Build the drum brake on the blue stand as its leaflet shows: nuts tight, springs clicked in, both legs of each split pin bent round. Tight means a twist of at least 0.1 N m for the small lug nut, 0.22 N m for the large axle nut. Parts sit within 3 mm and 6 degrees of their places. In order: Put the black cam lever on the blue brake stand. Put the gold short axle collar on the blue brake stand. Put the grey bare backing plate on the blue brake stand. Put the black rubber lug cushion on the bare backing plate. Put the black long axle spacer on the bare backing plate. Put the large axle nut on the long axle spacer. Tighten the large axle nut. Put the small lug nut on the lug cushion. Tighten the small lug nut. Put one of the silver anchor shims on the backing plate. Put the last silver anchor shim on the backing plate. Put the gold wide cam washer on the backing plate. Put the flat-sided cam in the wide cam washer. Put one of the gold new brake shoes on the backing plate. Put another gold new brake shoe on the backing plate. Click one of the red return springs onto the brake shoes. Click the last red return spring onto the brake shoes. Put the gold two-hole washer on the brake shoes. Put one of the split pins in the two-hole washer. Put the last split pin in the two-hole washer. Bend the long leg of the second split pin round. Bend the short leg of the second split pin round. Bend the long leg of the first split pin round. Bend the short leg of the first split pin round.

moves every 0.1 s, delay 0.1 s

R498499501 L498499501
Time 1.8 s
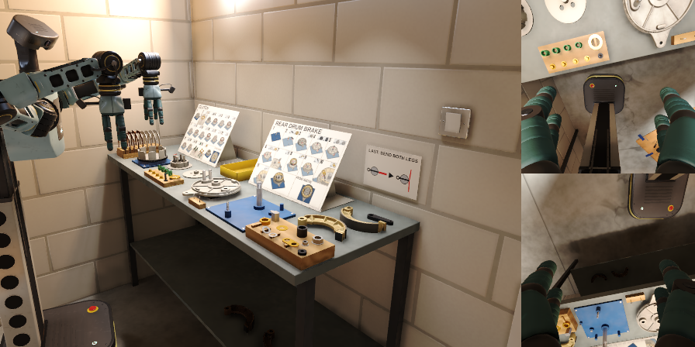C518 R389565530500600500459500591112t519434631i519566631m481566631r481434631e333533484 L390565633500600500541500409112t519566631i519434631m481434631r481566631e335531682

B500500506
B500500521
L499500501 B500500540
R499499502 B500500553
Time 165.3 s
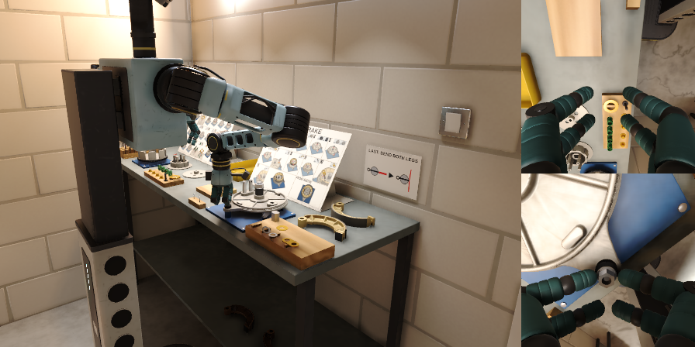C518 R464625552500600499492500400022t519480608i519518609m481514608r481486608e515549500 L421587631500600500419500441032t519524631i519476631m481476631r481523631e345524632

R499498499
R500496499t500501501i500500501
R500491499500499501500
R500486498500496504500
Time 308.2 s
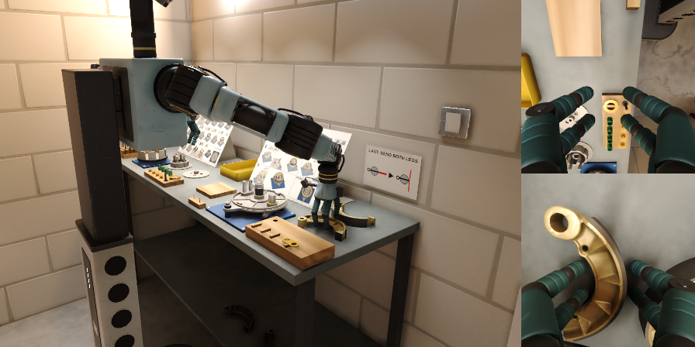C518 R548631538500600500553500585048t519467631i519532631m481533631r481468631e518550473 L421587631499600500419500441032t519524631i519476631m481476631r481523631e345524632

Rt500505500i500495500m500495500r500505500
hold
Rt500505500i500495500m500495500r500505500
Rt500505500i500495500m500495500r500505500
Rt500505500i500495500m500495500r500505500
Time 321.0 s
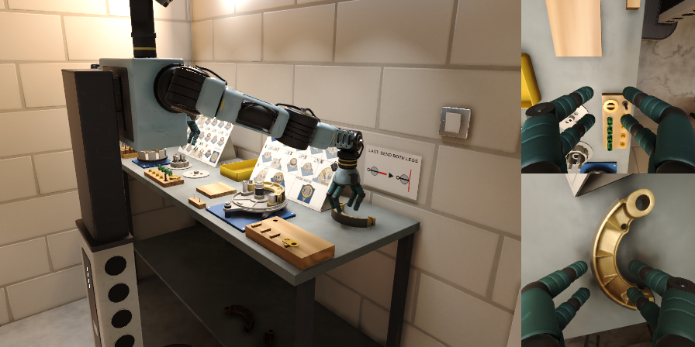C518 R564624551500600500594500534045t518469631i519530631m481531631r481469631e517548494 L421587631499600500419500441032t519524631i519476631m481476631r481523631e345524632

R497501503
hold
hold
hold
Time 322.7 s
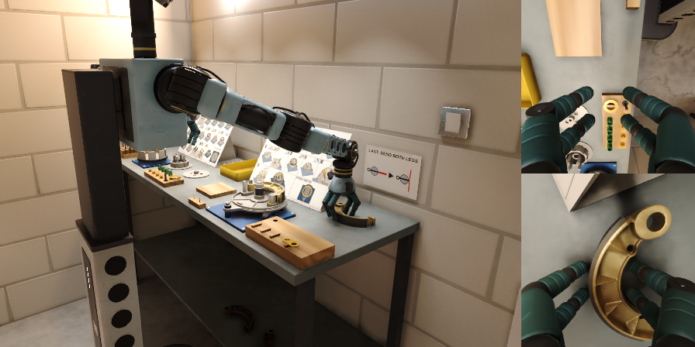C518 R563632553500600500594500534039t519472631i519527631m481528631r481472631e515552499 L421587631500600500419500441032t519524631i519476631m481476631r481523631e345524632

Rt500504500i500495500m500495500r500505500
Rt500504500i500495500m500495500r500505500
Rt500499500m500495500r500500501
Rt500503500i500495499m500494499r500506499
Rt500510497i500485495m500485495r500516495
Rt500517495i500477491m500476491r500526490
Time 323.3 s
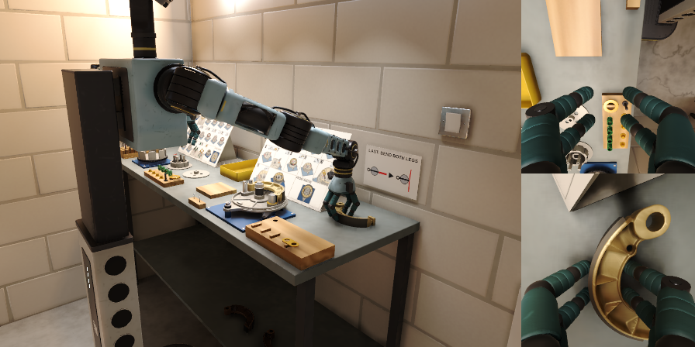C518 R563632553500600500594500534030t519477630i519522631m481523631r481476631e515552499 L421587631499600500419500441032t519524631i519476631m481476631r481523631e345524632

Rt500517494i500475490m500475489r500527489
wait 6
R499486499
R499472499
R499458499
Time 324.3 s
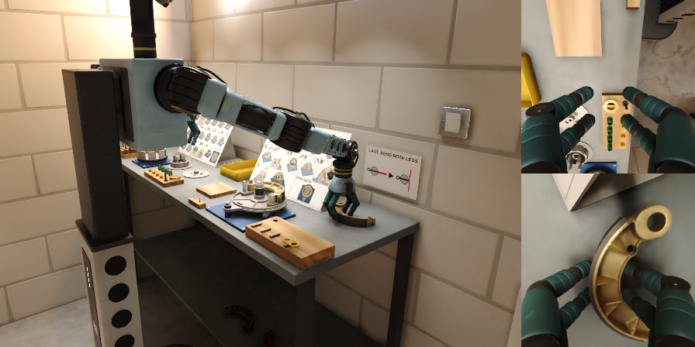C518 R563630553500600500594500534029t519477630i519523631m481522631r481477631e515551497 L421587631499600500419499441032t519524631i519476631m481476631r481523631e345524632

R497452498
R492449498
R485448497e510480477
R474451497e509482474
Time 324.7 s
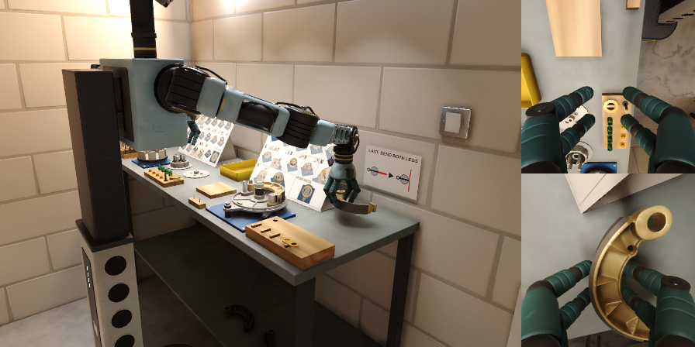C518 R561614553501600500594499534029t519477630i519523631m481522631r481477631e519545490 L421587631499600500419499441032t519524631i519476631m481476631r481523631e345524632

R462457495500499500500e507486471
R448468494e504492469
R438477493500498501500e502495471
R431487494
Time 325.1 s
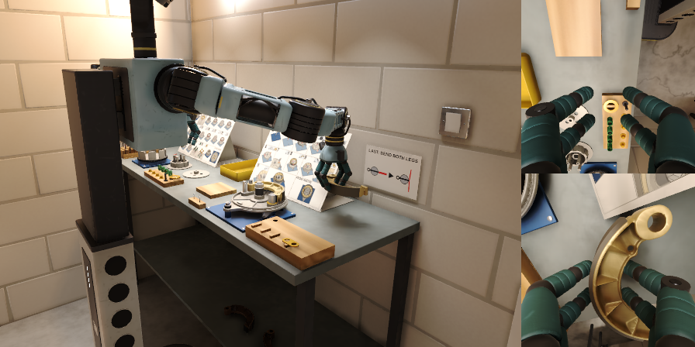C518 R550603552501600500594499534029t519477630i519523631m481522631r481477631e521542480 L421587631499600500419499441032t519524631i519476631m481476631r481523631e345524632

R427493496499498501500
R425497500499498501500
R424499503499498501500
R424499508500498501500
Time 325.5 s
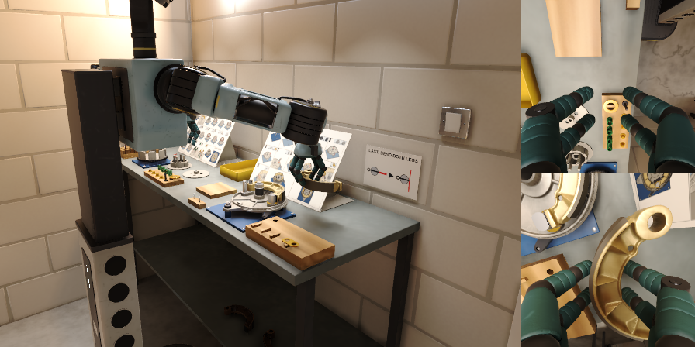C518 R528601552501600500593499536029t519477630i519523631m481522631r481477631e520543475 L421587631499600500419499441032t519524631i519476631m481476631r481523631e345524632

R424499513500498501500
R426499518500498501500e498508529
R427499521500498501500
R431500523500498501500
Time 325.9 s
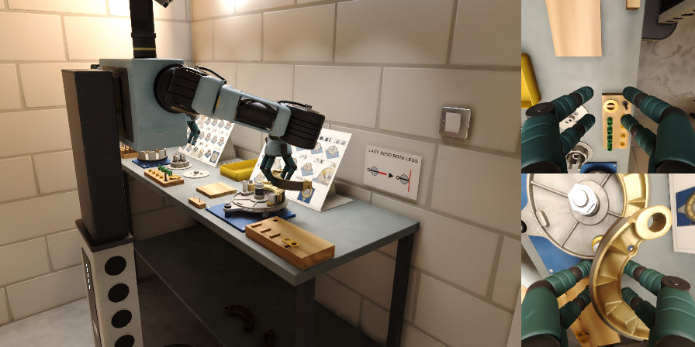C518 R504601556501600500592499538029t519477630i519523631m481522631r481477631e519546483 L421587631499600500419500441032t519524631i519476631m481476631r481523631e345524632

R434502523500498501500
R443507520500498501500
R453511516
R469509510
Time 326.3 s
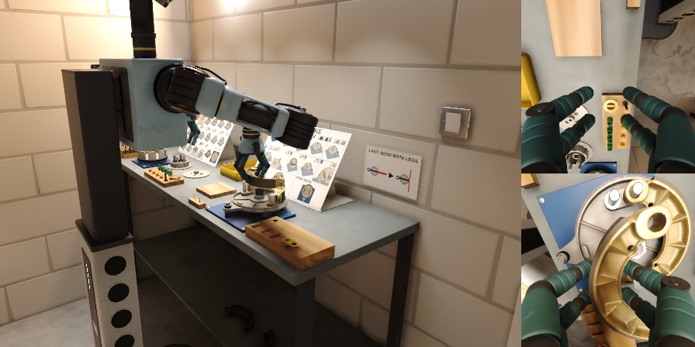C518 R484602563501600499592500540029t519477630i519523631m481522631r481477631e516550496 L421587631499600500419499441032t519524631i519476631m481476631r481523631e345524632

hold
R494501501
hold
hold
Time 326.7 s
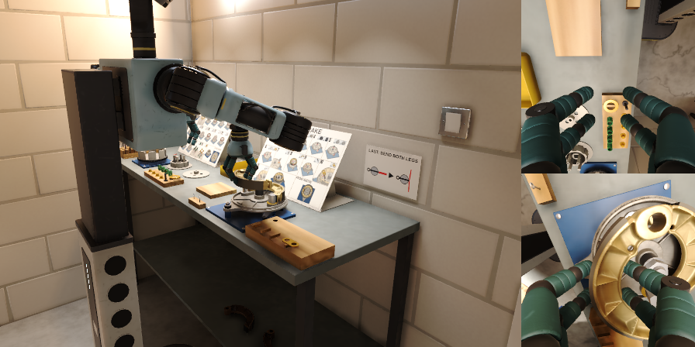C518 R478604566500600499591500540029t519477630i519523631m481522631r481477631e515551498 L421587631499600500419500441032t519524631i519476631m481476631r481523631e345524632

hold
R500500498
R499503498499501499500
R499505498
R499506498
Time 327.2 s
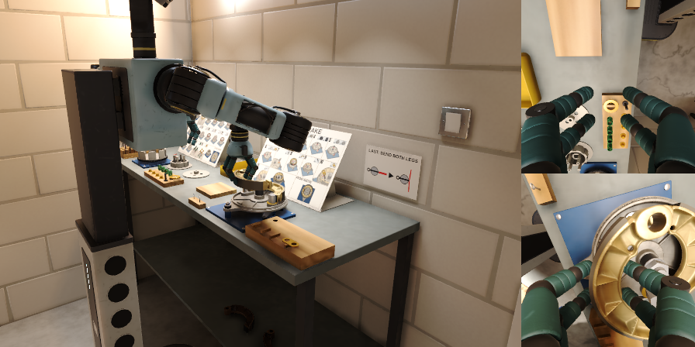C518 R478605566500600499592500540029t519477630i519523631m481522631r481477631e515552499 L421587631500600500419500441032t519524631i519476631m481476631r481523631e345524632

R500506498
R500507498
R500507498
R500507499
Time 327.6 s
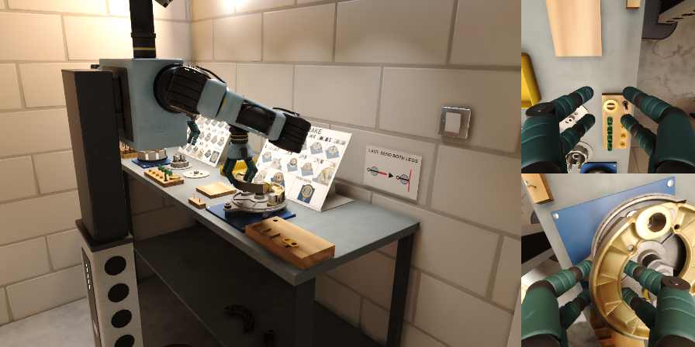C518 R478607565501600499592500540029t519477630i519523631m481522631r481477631e514553498 L421587631500600500419500441032t519524631i519476631m481476631r481523631e345524632

R500506499
R500506499
R500507499
R500508499
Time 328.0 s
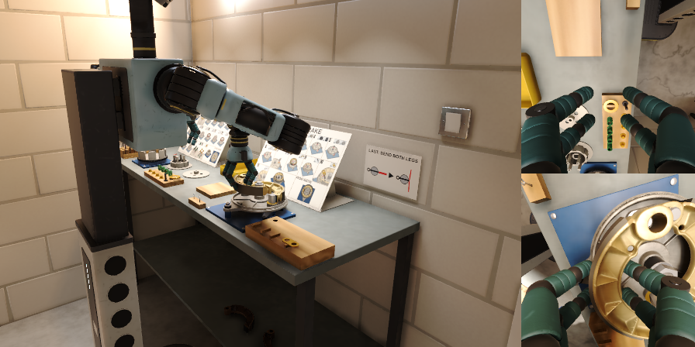C518 R478610565501600499592500540029t519477630i519523631m481522631r481477631e514554498 L421587631500600500419500441032t519524631i519476631m481476631r481523631e345524632

R500507499
R500506499
R500506499
R500507499
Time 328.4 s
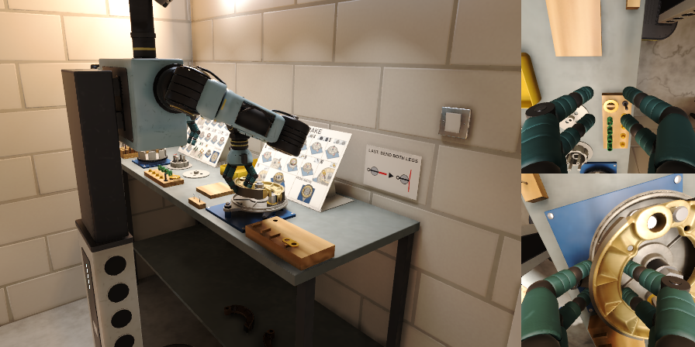C518 R478612565501600499592500540029t519477630i519522631m481522631r481477631e513555498 L421587631500600500419500441032t519524631i519476631m481476631r481523631e345524632

R500507499
R500507499
R500507499
R500507499
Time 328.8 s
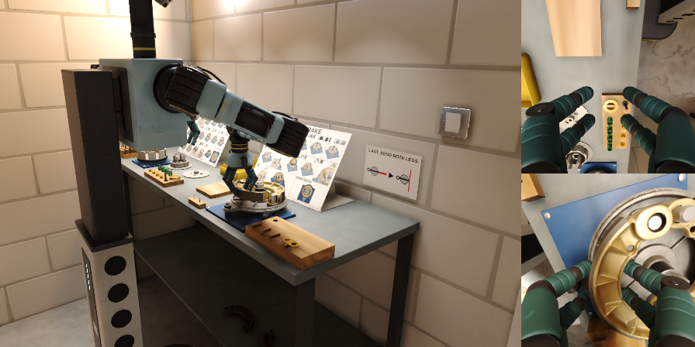C518 R478615565501600499592500540029t519477630i519522631m481522631r481477631e513556498 L421587631500600500419500441032t519524631i519476631m481476631r481523631e345524632

R500507499
R500507499
R500507499
R500507499
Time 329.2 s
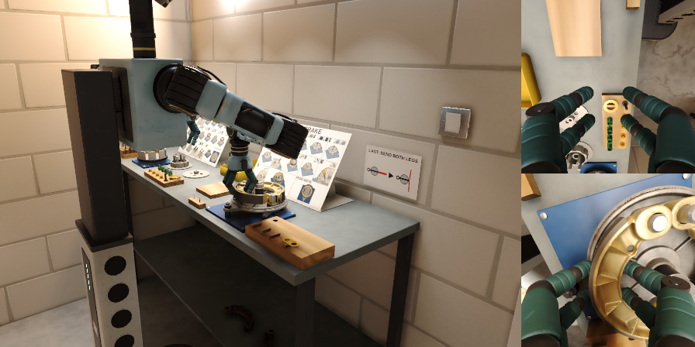C518 R478617565501600499592500540029t519477630i519522631m481522631r481477631e512557498 L421587631500600500419500441032t519524631i519476631m481476631r481523631e345524632

R500505499
hold
R500499499
hold
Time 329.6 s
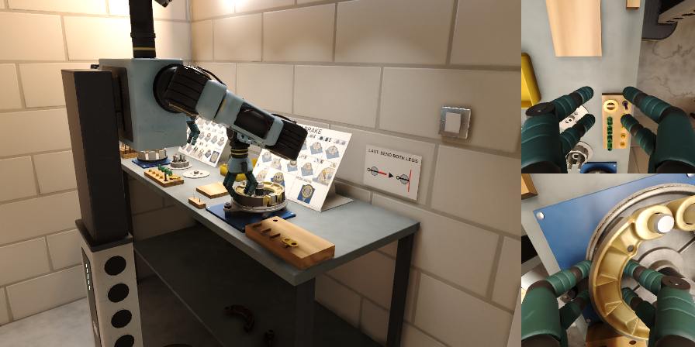C518 R478619565501600499592500540029t519477630i519522631m481522631r481477631e512557498 L421587631500600500419500441032t519524631i519476631m481476631r481523631e345524632

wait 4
R500499499500499500500
R501500499500497500500t499515495m501476490r501526489
hold
R501500499
hold
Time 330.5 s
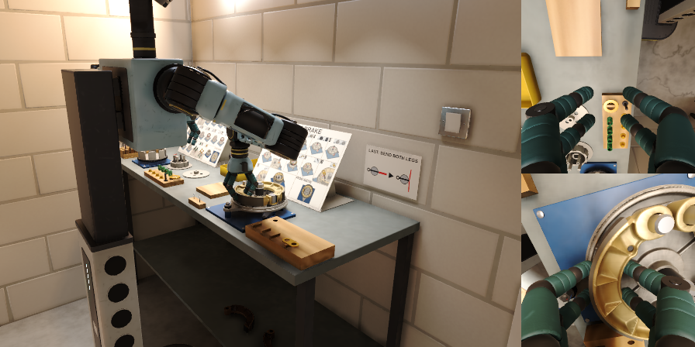C518 R479619565501600499591500542029t518477630i519523631m481522631r481477631e512557498 L421587631500600500419500441032t519524631i519476631m481476631r481523631e345524632

hold
Rt500511497i501481493m501482494r501520493
Rt500504499i500493498m500494498r500507498
Rt500499500i500501500m500501500r500499500
Rt500497500i500503500m500503500r500497500
Rt500495500i500505500m500505500r500496500
Rt500494500i500507500m500507500r500495500
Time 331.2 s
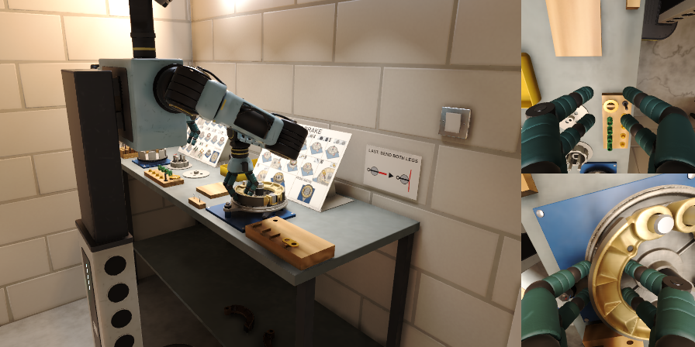C518 R479619565501600499591500542035t519474630i519525631m481525631r481473631e512557498 L421587631500600500419500441032t519524631i519476631m481476631r481523631e345524632

Ri500505500
Rt500498500m500503500
Rt500500501r500499500
R500495498
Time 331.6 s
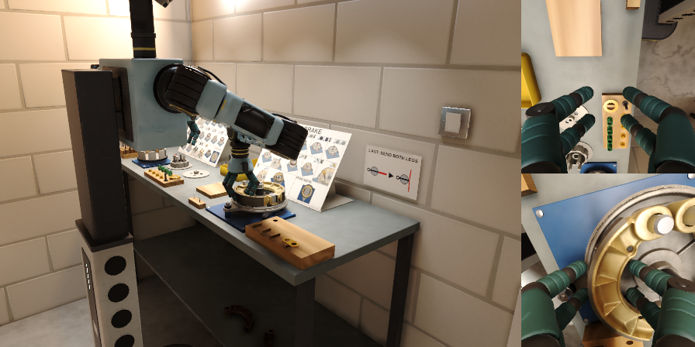C518 R479619565501600499591500542045t519469631i519530631m481530631r481470631e512557498 L421587631500600500419500441032t519524631i519476631m481476631r481523631e345524632

R500489498
R502478493
R505469487
R513466473
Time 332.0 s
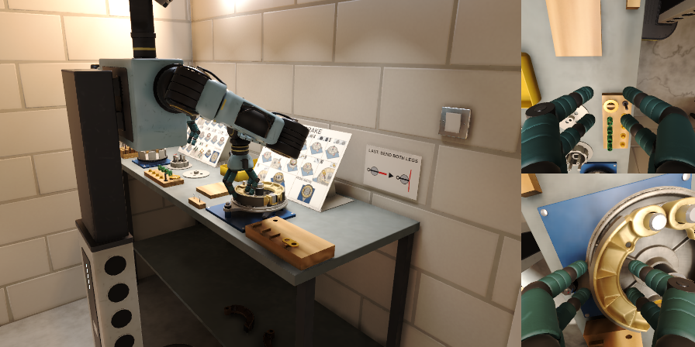C518 R479613564501600499591500542045t519470631i519530631m481530631r481470631e514555496 L421587631500600500419500441032t519524631i519476631m481476631r481523631e345524632

R520468461
R525472450
R528475444
R529477441e507477434
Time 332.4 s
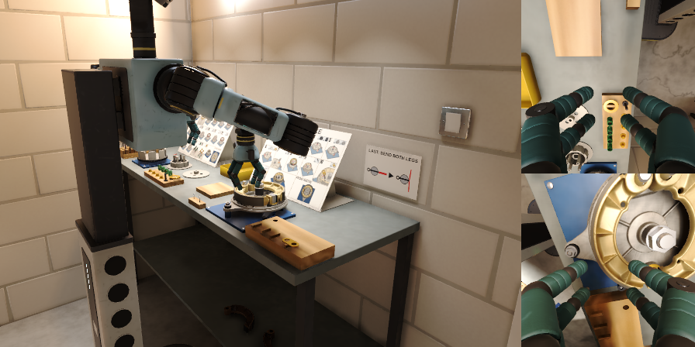C518 R488603549501600500591499542045t519470631i519530631m481530631r481470631e518550482 L421587631500600500419500441032t519524631i519476631m481476631r481523631e345524632

R530478440e502473430
R530479439500500500500
R530479438
R530479438
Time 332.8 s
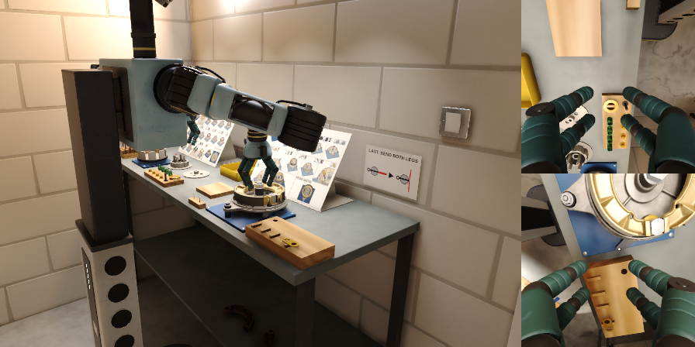C518 R496597532501600501591499542045t519470631i519530631m481530631r481470631e517541459 L421587631500600500419500441032t519524631i519476631m481476631r481523631e345524632

R530478438499500501500
R530479439
R530480440
R529482441
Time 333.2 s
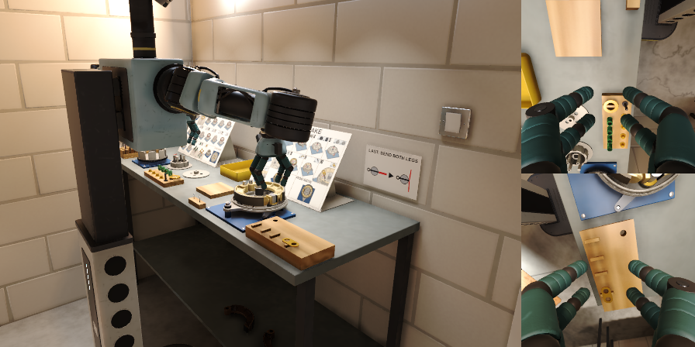C518 R507590511500600500591500542045t519470631i519530631m481530631r481470631e507531437 L421587631500600500419500441032t519524631i519476631m481476631r481523631e345524632

R528485444
R525490450
R521496458
R514500471
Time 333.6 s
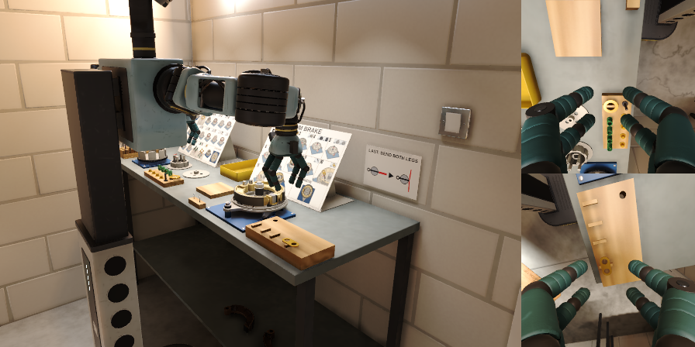C518 R515587496500600500591500542045t519470631i519530631m481530631r481470631e493522424 L421587631499600500419500441032t519524631i519476631m481476631r481523631e345524632

hold
hold
hold
hold
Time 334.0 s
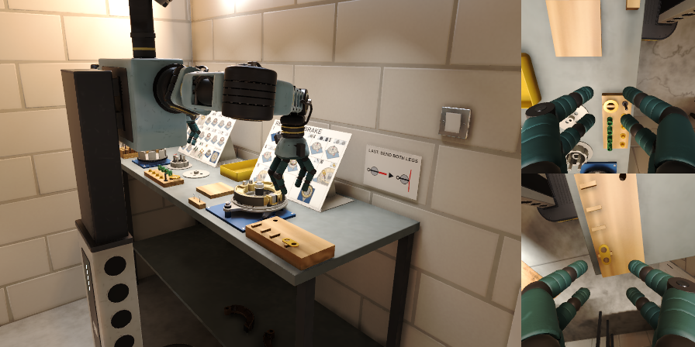C518 R516587493500600500591500542045t519470631i519530631m481530631r481470631e490521422 L421587631499600500419500441032t519524631i519476631m481476631r481523631e345524632

hold
B501505500
B502513500
B503523500
B504532499
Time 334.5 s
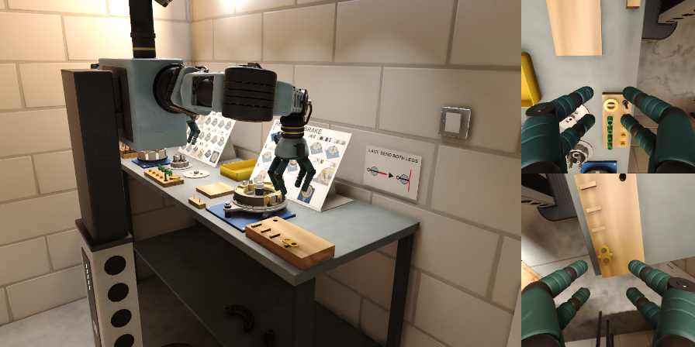C518 R515587495500600500591500542045t519470631i519530631m481530631r481470631e488521426 L420586633499600500419500441032t519524631i519476631m481476631r481523631e343524636

B505541499
B506549499
B507555499
B508560499
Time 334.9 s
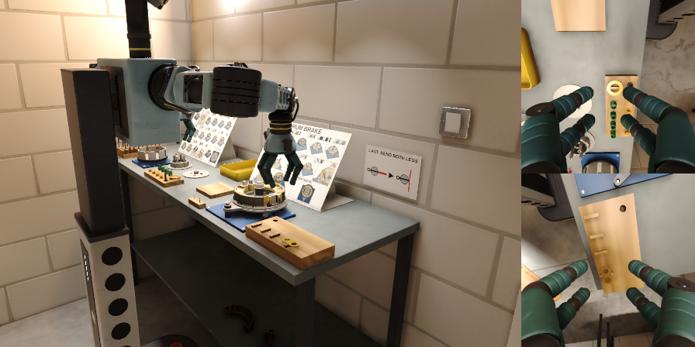C518 R505587514500600500591500542045t519470631i519530631m481530631r481470631e479521443 L410587652499600500419500441032t519524631i519476631m481476631r481523631e334524654

B508564499
B508567499
B508568499
B509567499
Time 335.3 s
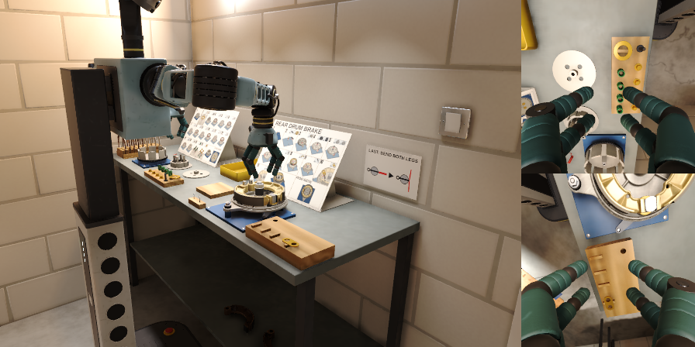C518 R492587538500600500591500542045t519470631i519530631m481530631r481470631e466521467 L398587676499600500419500442032t519524631i519476631m481476631r481523631e322524678

B509565499
B508562499
R500500498 B507557499
B506551499
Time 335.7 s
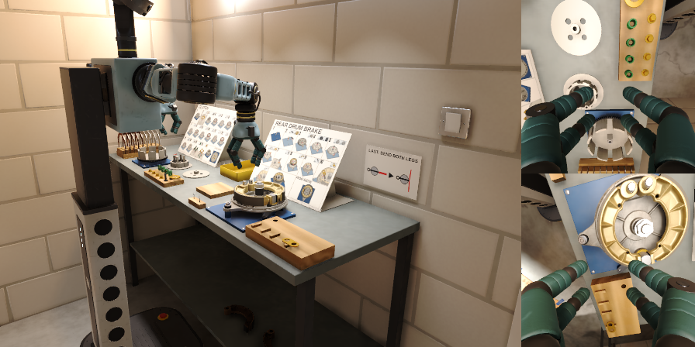C518 R481587559500600499591500541045t519470631i519530631m481530631r481470631e454521490 L388587698500600500419499442032t519524631i519476631m481476631r481523631e311524702

B506544499
B505535499
B503526499
B502517500
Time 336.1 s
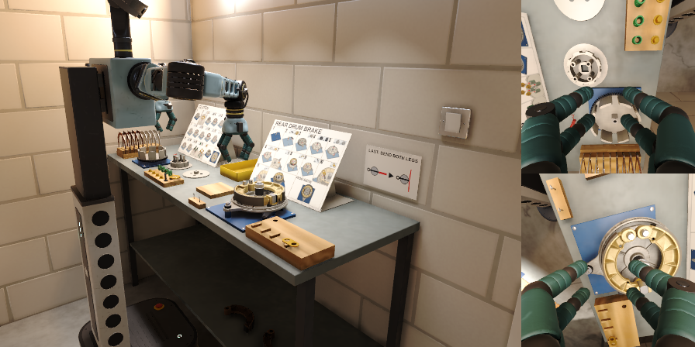C518 R473587575500600499591500541045t519470631i519530631m481530631r481470631e447521504 L380587713500600500418500442032t519524631i519476631m481476631r481523631e304524716

hold
R500500497501500500500
hold
hold
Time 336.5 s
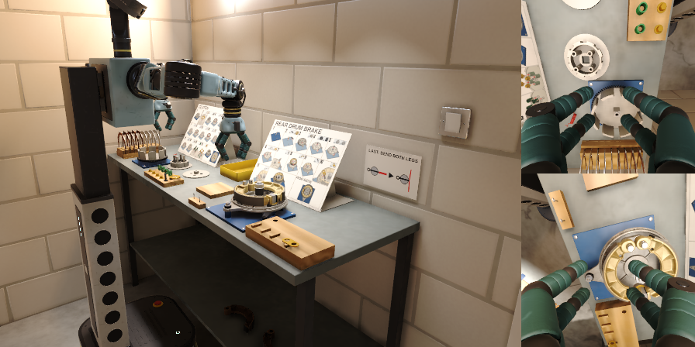C518 R472587576500600500591500541045t519470631i519530631m481530631r481470631e446521506 L379587715499600500418500442032t519524631i519476631m481476631r481523631e303524717

hold
hold
L498502505500491500500t500506500i500494500m500494500r500506500
L498504508500481500500t500509500i500492500m500491500r500509500
